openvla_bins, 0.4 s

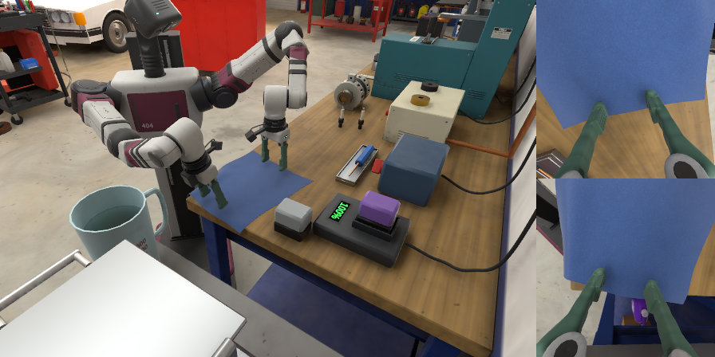R -148 48 845, 19 68 71, 73 38 -56, 60. L 19 -55 993, 0 80 60, -74 -41 54, 60. Camera 1453, 0 -81 -59

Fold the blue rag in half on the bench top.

127 136 136 129 125 132 153 128 136 134 128 128 128 152
